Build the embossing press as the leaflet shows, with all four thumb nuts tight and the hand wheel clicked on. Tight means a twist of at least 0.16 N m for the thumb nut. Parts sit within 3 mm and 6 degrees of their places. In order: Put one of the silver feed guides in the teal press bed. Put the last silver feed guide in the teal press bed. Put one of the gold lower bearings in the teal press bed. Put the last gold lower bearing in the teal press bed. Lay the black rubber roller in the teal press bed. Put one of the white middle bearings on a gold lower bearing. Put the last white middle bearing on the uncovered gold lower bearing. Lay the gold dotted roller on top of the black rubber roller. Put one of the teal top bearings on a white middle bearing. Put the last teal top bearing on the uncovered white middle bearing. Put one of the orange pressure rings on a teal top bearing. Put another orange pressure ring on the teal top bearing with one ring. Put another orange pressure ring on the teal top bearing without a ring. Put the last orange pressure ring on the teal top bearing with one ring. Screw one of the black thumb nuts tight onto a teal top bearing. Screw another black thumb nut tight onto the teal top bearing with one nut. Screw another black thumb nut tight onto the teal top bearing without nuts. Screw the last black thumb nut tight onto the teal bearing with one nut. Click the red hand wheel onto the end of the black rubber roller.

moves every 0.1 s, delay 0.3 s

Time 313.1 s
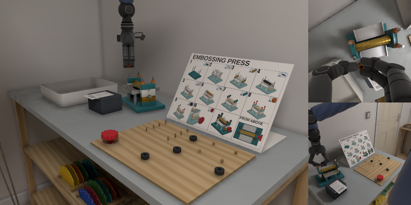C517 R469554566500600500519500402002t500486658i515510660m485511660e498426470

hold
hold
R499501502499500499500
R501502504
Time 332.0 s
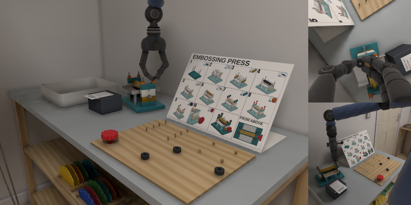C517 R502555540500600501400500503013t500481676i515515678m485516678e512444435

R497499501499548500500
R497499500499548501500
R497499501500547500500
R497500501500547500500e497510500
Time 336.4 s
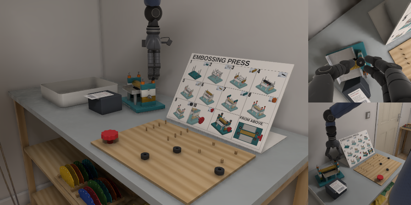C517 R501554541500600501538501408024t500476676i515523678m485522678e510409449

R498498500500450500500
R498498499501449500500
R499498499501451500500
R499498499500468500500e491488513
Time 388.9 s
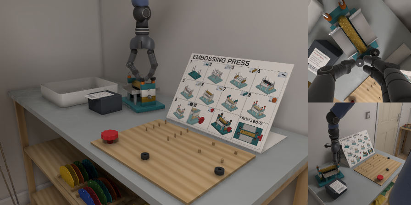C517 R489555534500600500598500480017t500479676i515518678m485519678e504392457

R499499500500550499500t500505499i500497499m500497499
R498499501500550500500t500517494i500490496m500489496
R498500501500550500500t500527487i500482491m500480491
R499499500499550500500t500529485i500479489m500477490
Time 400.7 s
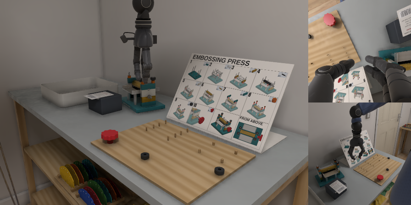C517 R493550484500600501471499596028t500474677i515525678m485525678e523417394

R501509449499498500500e495504449
R502507450500498500500e492502448
R500509449e490503447
R501507449500498500500
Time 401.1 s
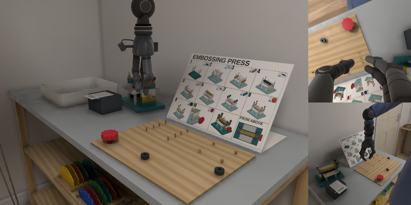C517 R494552464501600501469499595028t500474677i515525678m485525678e521418371

R502508449
R501512450499498500500
R501515451
R501522456500498500500e482508460
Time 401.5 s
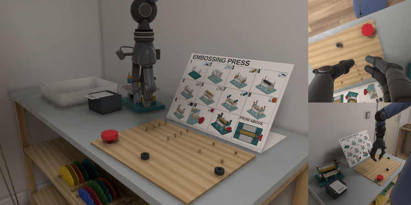C517 R496558438500600501466499594028t500474677i515525678m485525678e516420348

R500530462500498500500e486508471
R500536475500498500500
R500538490
R499528498
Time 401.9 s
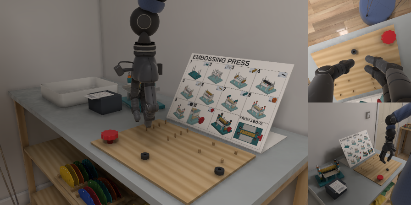C517 R496570420500600500463500593028t500474677i515525678m485525678e509423331

R498511500500500499500
hold
hold
hold
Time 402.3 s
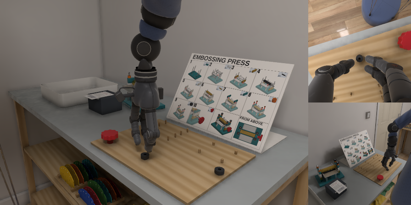C517 R497580418500600500463500593028t500474677i515525678m485525678e509428332

hold
R499505500
R499512500499500500500
R499514500
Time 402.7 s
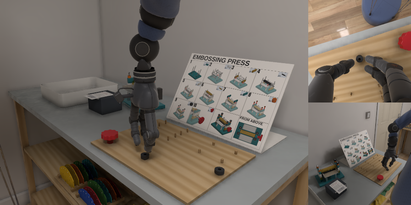C517 R497580418500600501463499593028t500474677i515525678m485525678e509428332

R499513500500500500500
R498511499
R499507500
hold
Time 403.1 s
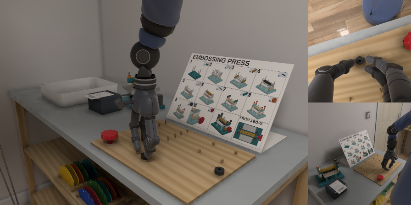C517 R497587418500600500462500593028t500474677i515525678m485525678e510432334

hold
hold
Rt500505500i500496500m500496500
Rm500495500
Rt500506500i500495500m500495500
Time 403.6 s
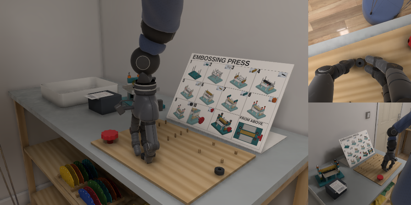C517 R497588418500600500463500593028t500474677i515525678m485525678e510433335

Rt500506500i500495500m500495500
Rt500506500i500495500m500495500
Rt500501500i500501500m500495500
Rt500503498i500498499m500499499
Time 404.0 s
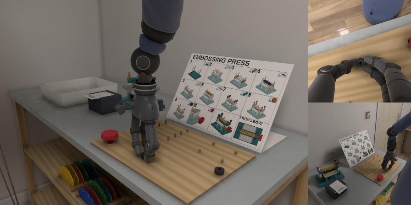C517 R497588418500600500463500593018t500479677i515520678m485520678e510433335

Rt500506497i500496498m500498498
Rt500508497i500494498m500497498
Rm500496499
R498499500
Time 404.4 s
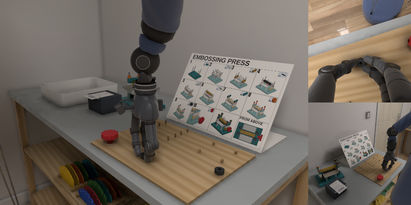C517 R497588418500600500463500593016t500480677i515520678m485518678e510433335

R498498500
R498491500
R499483501500499500500
R499478503500495500500
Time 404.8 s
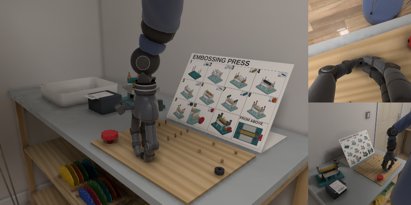C517 R497588418500600500463500593015t500481676i515520678m485518678e510433335

R498474507500490500500
R497471517500485500500
R496470528500483500500
R495474539499483500500
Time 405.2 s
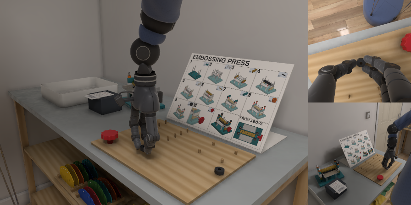C517 R496578420500600500453500588015t500481676i515520678m485517678e509429332

R494477547499483500500e517494543
R493482550499484500500e517495548
R494486552500486500500e515495550
R493488552500485500500e513496551
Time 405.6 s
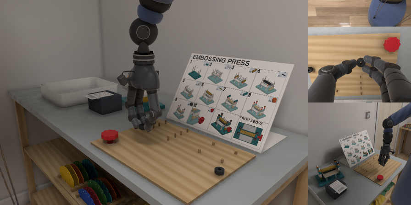C517 R495568435500600500433500575015t500481676i515520678m485517678e515425346

R493487552500484500500e510497552
R494488551500484500500e508496550
R493489551500484500500e506495550
R493489552500484500500e504495550
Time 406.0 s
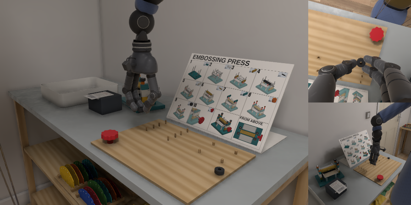C517 R492562459500600500418500557015t500481676i515520678m485517678e521423370

R493487553501484500500e501496549
R494487552501484500500e499496547
R494488552501484499500e497493550
R493489551500484499500e495495550
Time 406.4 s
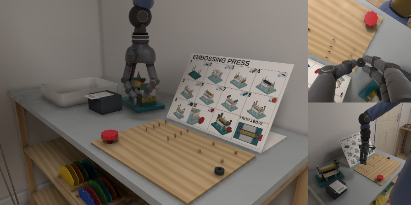C517 R490557485500600500405500531015t500481676i515520678m485517678e523421393

R493488552500484500500e494495548
R493488552501484500500e492493545
R493488552501484500500
R494487552501484500500
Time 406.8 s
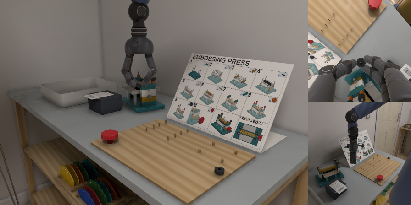C517 R487553508500600500400500507015t500481676i515520678m485517678e520417416

R493490551500484499500
R493488552501484499500
R493488552501484500500e483492544
R494488551501485500500
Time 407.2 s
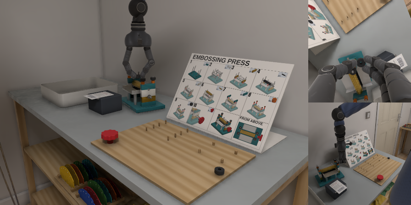C517 R485549528500600500401500485015t500481676i515520678m485518678e515414437

R493488552501486499500
R493490552501486499500
R493493551500486499500
R494499546500485499500e472498544
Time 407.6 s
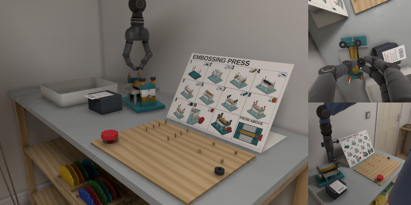C517 R482544552499600500408499462015t500481676i515520678m485518678e506411457

R495505538501483499500e475501536
R497512524502485500500
R498517510501489500500
R499512502501494499500t500505499i500493498
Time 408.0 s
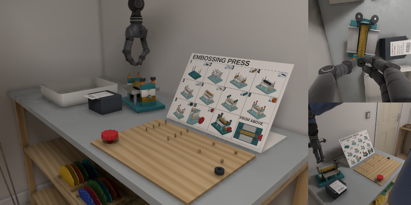C517 R480544572499600500419499441015t500481676i515520678m485518678e494410475

hold
hold
hold
hold
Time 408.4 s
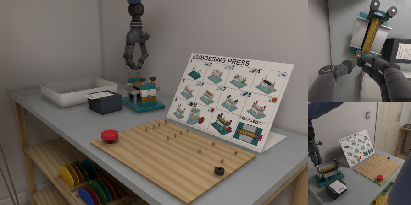C517 R480549575500600500426500432015t500481677i515519678m485517678e492413478

hold
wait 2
R498499499
hold
hold
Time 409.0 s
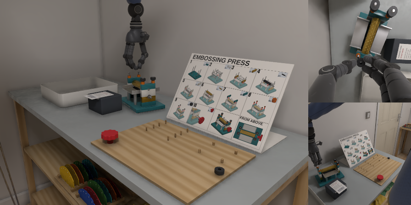C517 R480549575500600501426500433015t500481677i515519678m485517678e492413478

hold
R500500501499500500500
R502501501
R503501501499500499500
R503501501499500498500
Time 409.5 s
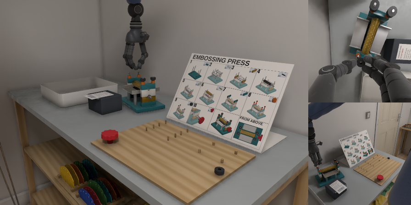C517 R480549575500600500426500433015t500481677i515519678m485517678e492413479

R502501501499500498500
R502501501499500498500
R501502501
R499504501
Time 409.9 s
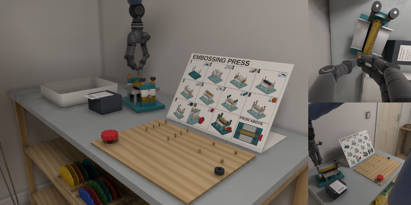C517 R482550575501600499426500433015t500481677i515519678m485517678e490413480

R499504500
R499504500
R499504500
R498504500
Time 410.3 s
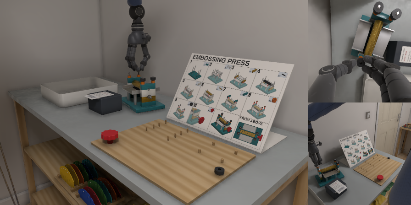C517 R483552575502600498426500433015t500481677i515519678m485517678e490415481

R498504500
R499503500
R498498500
R498498500
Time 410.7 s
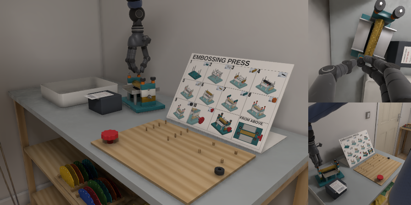C517 R483555575503600498426501433015t500481677i515519678m485517678e489416482

hold
hold
hold
hold
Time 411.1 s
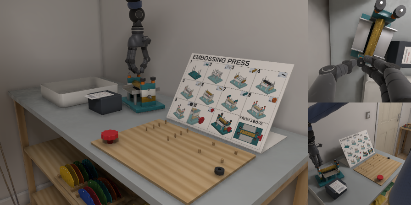C517 R483555575503600498426501433015t500481677i515520678m485517678e489416481

R499499499502521501500
R499499498503543501500t500509496i500492497m500496498
R499499498502550501500t500510496i500491497m500495498
R498499499501550501500m500494498e503522494
R497499500500551500500
R497499500500550500500
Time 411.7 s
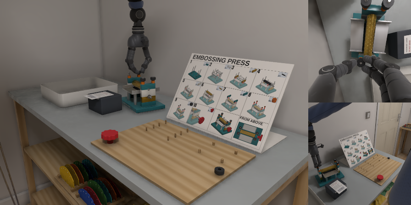C517 R483555575501600500405501469014t500481677i515518678m485516677e493424476

R497498500500550500500
R497499500500551500500
R497499500500550500500e498518498
R496499501500548500500
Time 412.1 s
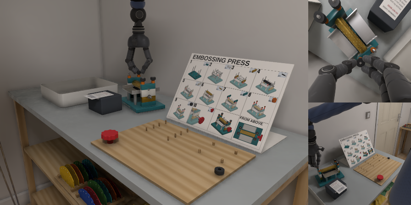C517 R483555574501600500415500553013t500481677i515517677m485515677e494432473

R496499501500548500500
R496499501500548500500
R496499501500548500500t500511496i500494498m500497499e496515501
R497499502501548500500
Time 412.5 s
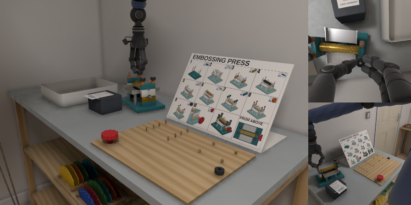C517 R483555574501600500467500594013t500481677i515517677m485515677e494440471

R497499502501548500500
R497499502500548500500
R497499503500547500500
R497499503500531500500
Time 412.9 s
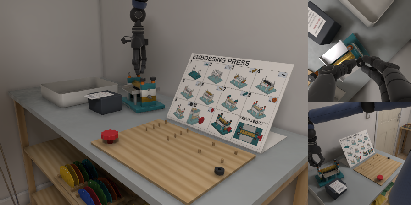C517 R483555574500600501548499588013t500481677i515517677m485515677e494447469

R498499502500511499500
hold
hold
R498497502t500509497i500495499e500493503
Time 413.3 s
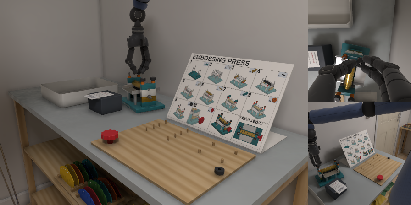C517 R482555574501600500582499557013t500481677i515517677m485516677e493451469

R498496502500496500500t500504499i500498500m500498500e501488503
R499495502500478500500t500499500i500501500m500501500e501487504
R499494502500460500500t500498500i500502500m500502500e501486504
R499495501500451500500t500498499i500503499m500503499e501484505
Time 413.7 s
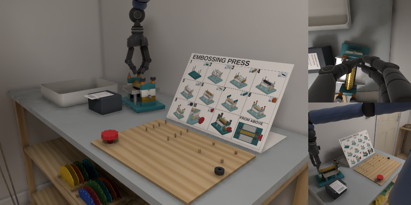C517 R482555574501600500582499557013t500481677i515517678m485516677e493449469

R499496500500449500500t500498499m500503499e501483505
R499498499500450500500m500503500e501485504
R500498500500451500500t500499500i500501500
R500499500500451500500i500501501m500502501
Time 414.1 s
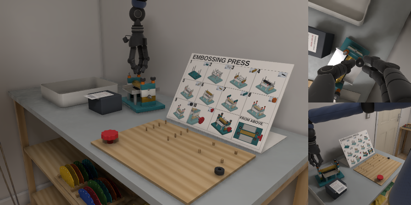C517 R482553574501600500535499594019t500477677i515519677m485518677e494442470

R500499500500450500500i500502501
R499499501500450500500m500502501e498483507
R499498501499451500500
R499497501499451500500m500501500
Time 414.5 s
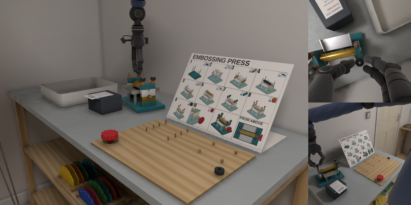C517 R483553574501600501460500592022t500476677i515521678m485521678e495435472

R499498501500451500500e496483508
R499499500500451500500
R499498500500451500500
R498499500500449500500e494482509
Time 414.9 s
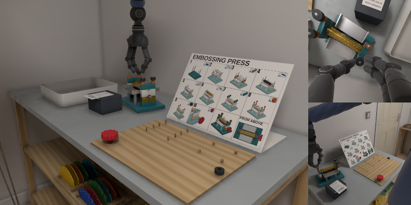C517 R483553575501600500408500538024t500476677i515522678m485522678e494426475

R498498501500448500500
R498498501500449500500
R499498501500449500500e491478513
R498498501500448500500
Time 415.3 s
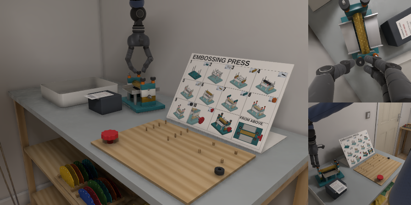C517 R483554575500600500411500453024t500476677i515522678m485522678e492417478

R497498501500447500500
R498499500500446500500
R499498500501446500500
R498498499500446500500e485478513
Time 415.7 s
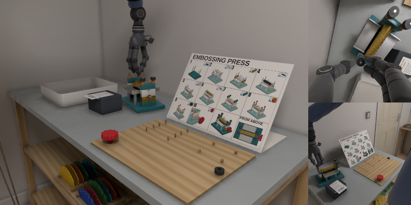C517 R482554575500600500473500404024t500476677i515522678m485522678e487407483

R497498499500446500500
R498498500500446500500
R498498500500445500500
R498498499500446500500
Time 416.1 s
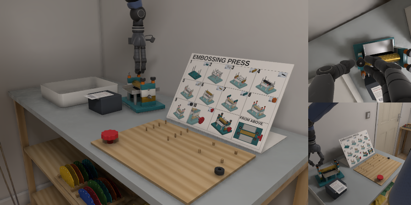C517 R482554575501600500545500411024t500476677i515522678m485522678e481396489

R499498499500451500500e492497507
R499498499500457500500e501504500
R500499499500474500500
hold
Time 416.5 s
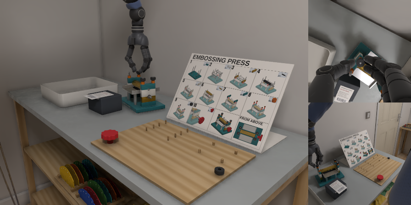C517 R482553575501600500596499473024t500476677i515522678m485522678e474389494

hold
hold
hold
hold
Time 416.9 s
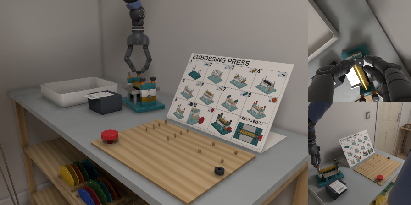C517 R482554575500600500600500504024t500476677i515522678m485522678e474389494

R498498501
hold
hold
hold
R499502500t500505500i500495500m500495500e504510498
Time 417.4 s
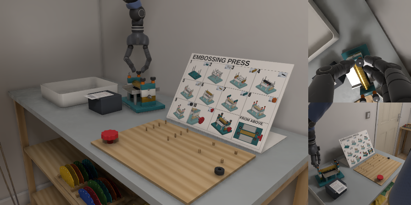C517 R482553575501600500600499504024t500476677i515522678m485522678e474389494

R499504500e507516497
R499504499500505500500t500505500i500495500m500495500e511520494
R498502500500513500500t500500499i500495500m500501500e515523490
R498501500500528500500i500495500e518528487
R499500500500542500500i500495500
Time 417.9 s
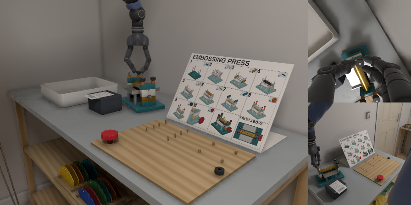C517 R482555575500600500600500501017t500479677i515518678m485519678e477393492

R499500501500549500500t500502500i500499500m500498500
R498499501500552500500t500506499i500498499m500495499
R498499500500553500500t500509497i500496497m500492497
R498500500500553500500t500509497i500494497m500490497
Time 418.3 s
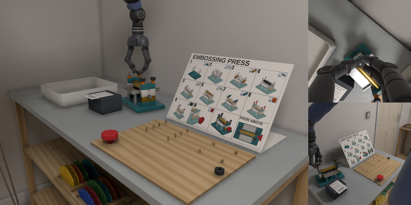C517 R482555575500600501584500446016t500479676i515513678m485521678e485403486

R497499500500553500500t500509497m500490497
R497499500500553500500
R497500500500550500500
R496499501500544500500e501520499
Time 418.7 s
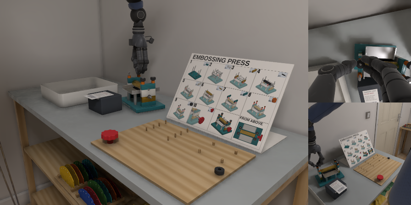C517 R483555575500600501527501404013t500481676i515512677m485520678e491414480

R496499501500541500500e498510503
R496499501500543500500
R496499502500547500500
R496499502500550500500
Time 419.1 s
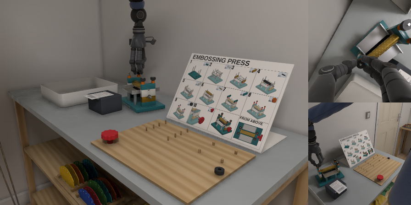C517 R484555575501600501456501410012t500482676i515512677m485520678e493421477

R496500502500550500500
R496499503500550500500
R496499503501549500500e499518499
R496500503501549500500
